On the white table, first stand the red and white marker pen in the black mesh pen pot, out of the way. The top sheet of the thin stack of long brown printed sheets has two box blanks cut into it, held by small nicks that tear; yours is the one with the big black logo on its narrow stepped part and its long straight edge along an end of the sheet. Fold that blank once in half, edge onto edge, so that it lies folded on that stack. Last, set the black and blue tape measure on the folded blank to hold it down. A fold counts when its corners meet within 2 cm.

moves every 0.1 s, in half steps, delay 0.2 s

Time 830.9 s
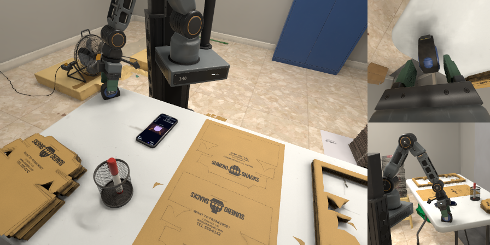C542 R428620432479597485557500418062e473499465

hold
hold
hold
hold
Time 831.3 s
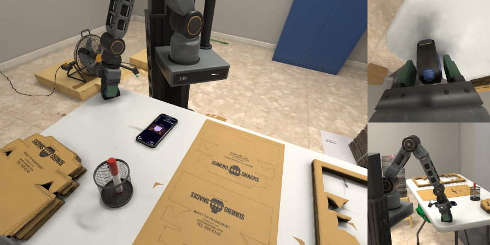C542 R427623431479597485557500418062e470501463

R500500500500500500460
R500500500500500500460
R500500500500500500460
R500500500500500500460
R500500500500500500460
R500500500500500500460
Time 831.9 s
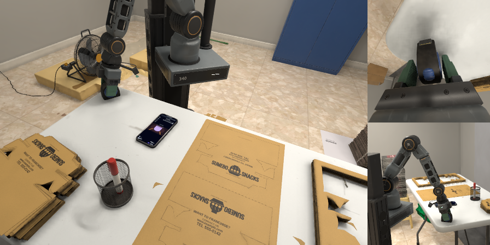C542 R427623431479597485557500418047e470501463

R500500500500500500467
R500500500
hold
hold
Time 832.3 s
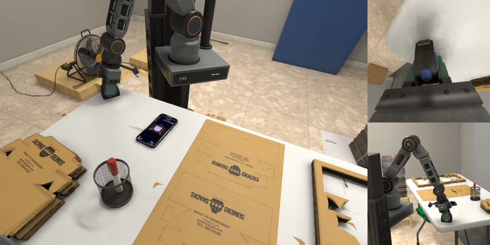C542 R427623431479597485557500418032e470501463

R504466496500498500500
R513436491
R541436474500494500500
R570454456500488500500
R587476444500484500500
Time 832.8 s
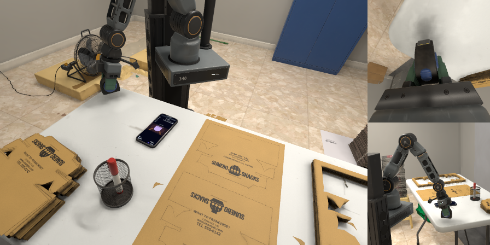C542 R431614429479597485558500419032e478496467

R595492441500484500500
R595500439499484499500
R595500439500484497500
R597500437499484499500
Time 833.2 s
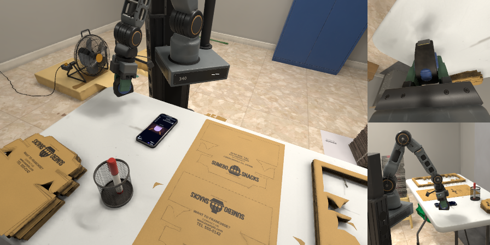C542 R450611416480597483567500426032e488494465

R597500437499484499500
R597500440500484500500
R597502440500484500500
R598502439499484499500
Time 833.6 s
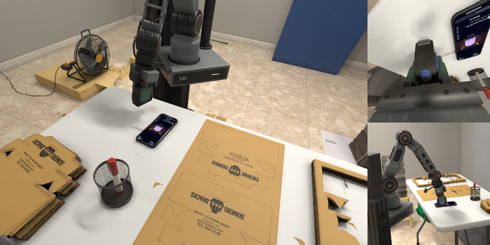C542 R471611404482597481575501434032e495494460

R598500439500484497500
R597500440499484499500
R597500440499484499500
R597500440499484499500
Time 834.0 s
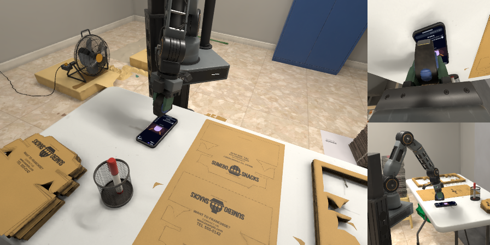C542 R491611391485597479583500444032e503497453

R597500440500484500500
R598500439500484500500
R595500439499484499500
R595500439499484499500
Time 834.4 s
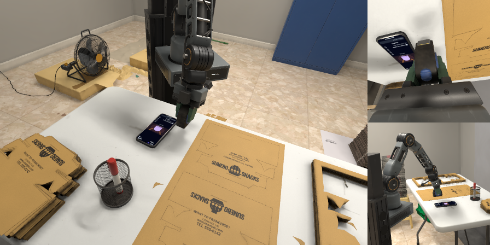C542 R511611378487597477589501454032e511501446

R595500441500484497500
R597500440501484499500
R595500441500484500500
R595500441499484499500
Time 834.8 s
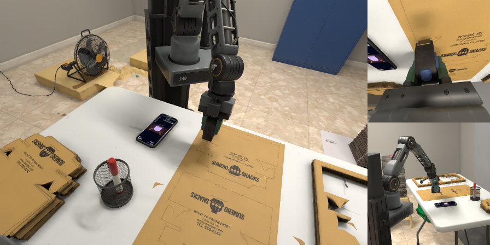C542 R532612365491597477593500464032e520508438

R595500441499484499500
R594500440499484499500
R594500440499484499500
R594500443499484499500
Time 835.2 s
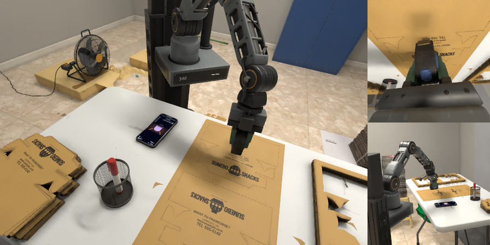C542 R552612352494597476597500475032e529520431

R594502443499484499500
R584508446500486500500
R573518453499488501500
R548532470497492500500
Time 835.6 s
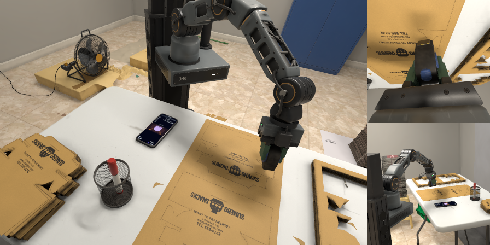C542 R572613340496597475599500486032e538538424

R522542486499496499500
R503530495
R499512499
R500500500
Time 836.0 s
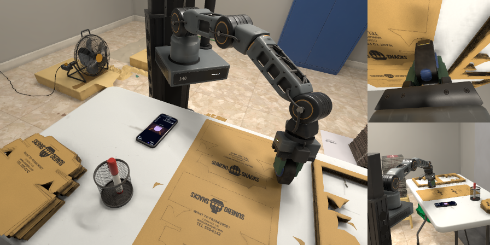C542 R578620335497597475600500490032e542553421

R500498500
hold
R497500500
R493502498
R489504497
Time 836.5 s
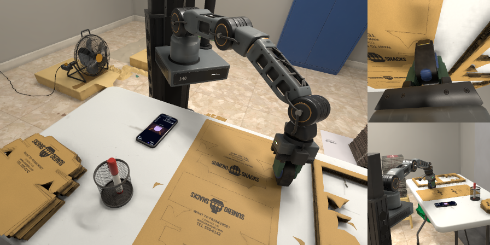C542 R578620335498597474600500490032e542554421

R492504497
R496504498
R499506499
R500506500
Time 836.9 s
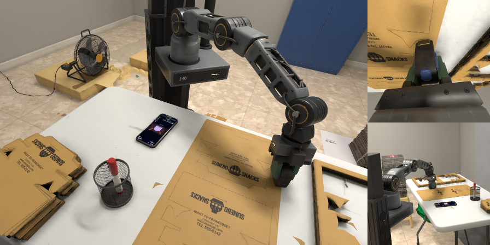C542 R577622335498597475600500490032e541554421

R500506500
R500498500
hold
hold
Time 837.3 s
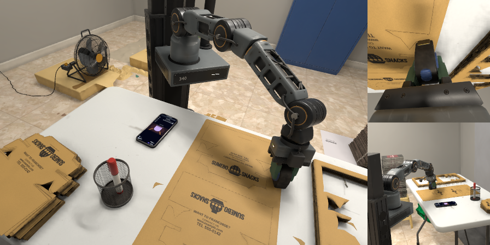C542 R577623334497597474600500490032e541555421

hold
hold
hold
R500500500500500500520
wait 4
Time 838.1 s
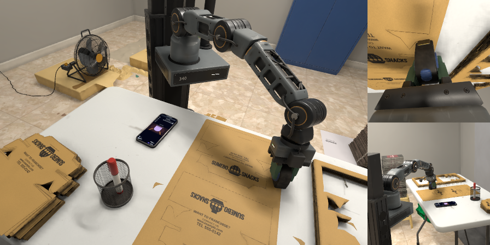C542 R577623334497597474600500490037e541555421

hold
hold
hold
R501468510500500500540
R497438521501500499540
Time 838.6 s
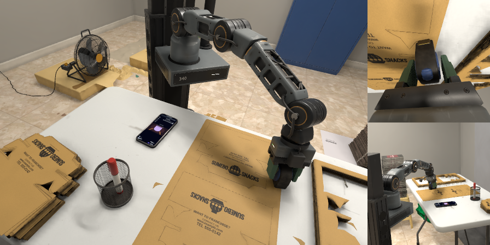C542 R577623334497597474600500490052e541555421

R477428534509506498540
R451446544519512497540
R429472547526516493533
R418496549530520492500
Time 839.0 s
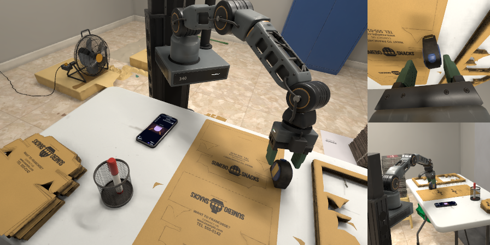C542 R572610341498598480599499486070e538537424

R411508548533522492500
R411510548533520492500
R414516548532520493500
R417524545530518495500
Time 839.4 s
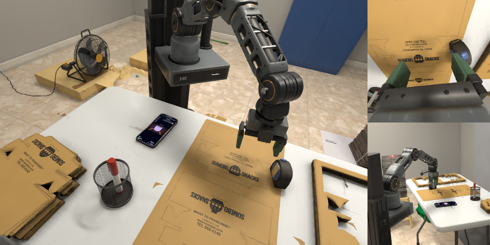C542 R554610352504600502596497471094e527528424

R429540537523514496500
R443554530513508496500
R461558519507504499500
R472552511
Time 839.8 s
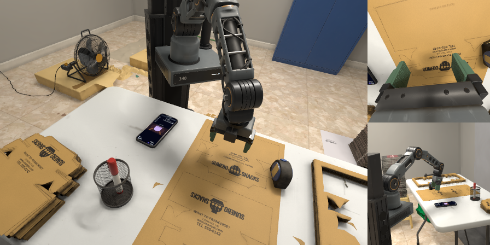C542 R539618360508598518592499461094e520528423

R485532508
R494510503
hold
hold
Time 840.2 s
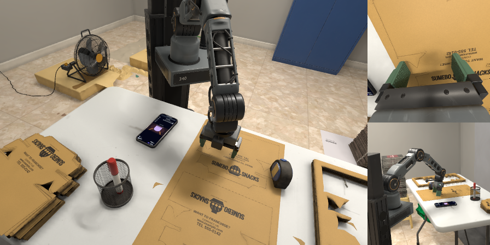C542 R535625362508598519592500460094e518530421

R497508497
R495514494
R495514494
R499510499
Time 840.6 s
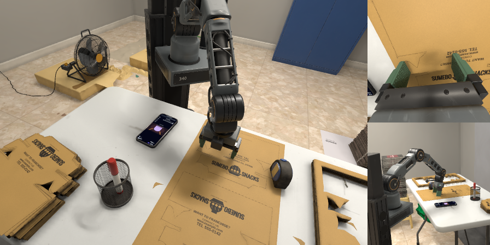C542 R534627361508598519592500460094e518531420

R500510500
R500512500
R501516501
R501520501
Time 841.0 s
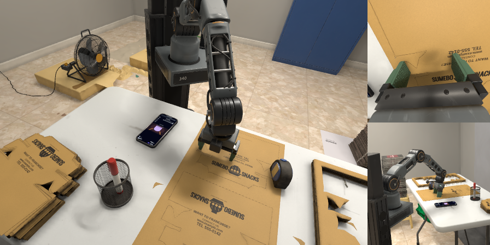C542 R534628361508598519592500460094e518532420

hold
hold
R507534499503500497490
R511546498503500497490
R519548497503500497490
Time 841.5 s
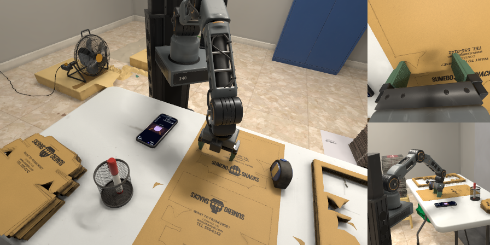C542 R534628361508598518592500460094e518533420

R520548498
R517548501506500497490
R511548503507500496490
R510548508507498496490
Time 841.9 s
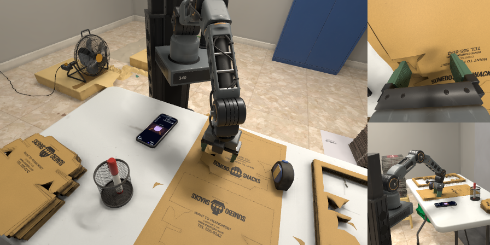C542 R536628359507598517591500460087e519534419

R508548509507498496490
R504548510507500496490
R504548510507500496490
R504548510507500496490
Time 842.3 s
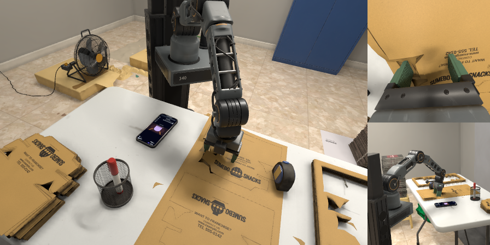C542 R537628358507598517592500460076e520534419

hold
hold
hold
hold
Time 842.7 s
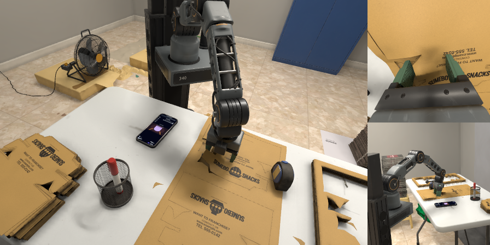C542 R537628358507598516592500460070e520534419

R509556513512500495490
R515564516513500494500
R519566515513500494490
R503506495500500500490
R496506496500500500490
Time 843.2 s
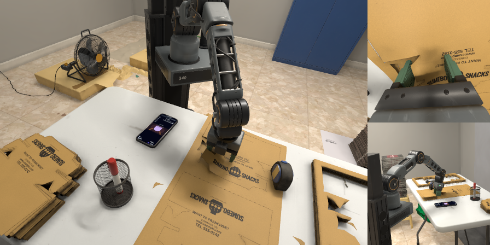C542 R537628358508598517592500460062e520536419

R500508497501500499490
R501506504503500497490
hold
hold
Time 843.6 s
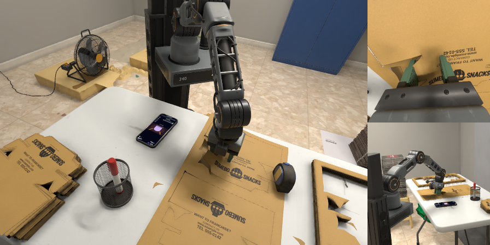C542 R538628357507598516592501460044e520535419

hold
hold
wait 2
R501500501503500500518
R500492503
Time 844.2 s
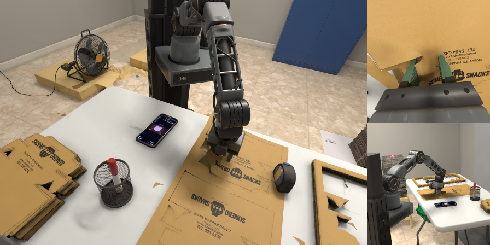C542 R538628357508598517592500460042e520535419

R499480501
R499468501
R498452504
R497442511499500501500
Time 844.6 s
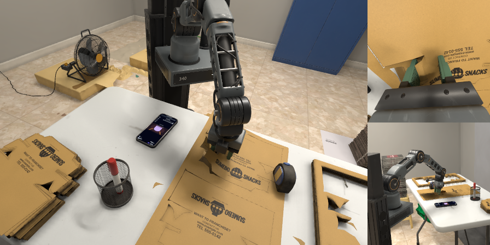C542 R537624358508598517592500460049e520532420

R493448534493500504500
R490462560488500505500
R487476579484500506500
R488486583483500508500
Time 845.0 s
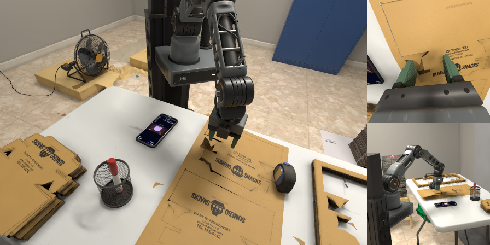C542 R536613365505599513592500460060e519519428

R491492570487500506500
R492496551491500505500
R496500525
R500500508
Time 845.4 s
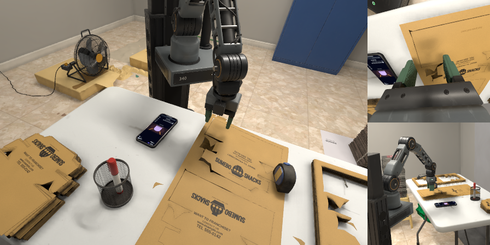C542 R534611380501600502592500460060e518506441

R500500500500500500500
hold
hold
R504524504
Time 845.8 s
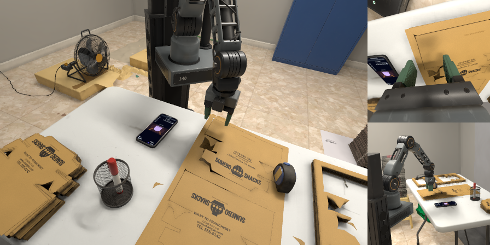C542 R534611381501600501592500460060e518505442

R511546509
R511554509
R507548507
R503544503
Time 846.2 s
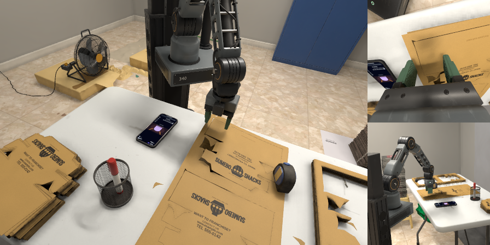C542 R535618382501600501592500460060e520508438

R501540501
R500536500
R499532501
R499520501
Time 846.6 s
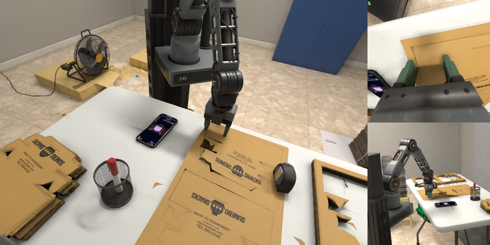C542 R536627383501600501592500460060e521513434

R499508501
hold
hold
hold
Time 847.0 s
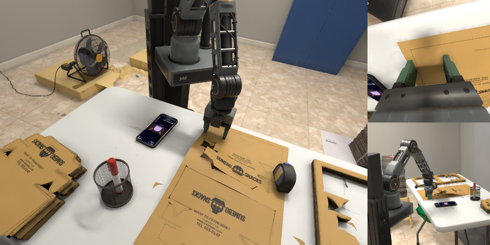C542 R535629383501600501592500460060e521514433

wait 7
R499514501
R499520501
R499526501
R499530501
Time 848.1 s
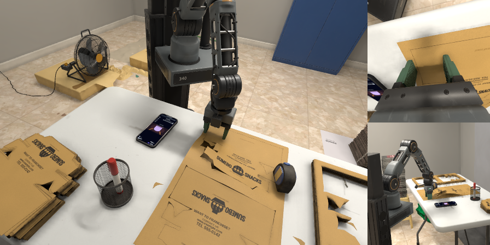C542 R535629383500600500592500460060e521514433

R499532501
hold
hold
R499534501501500499516
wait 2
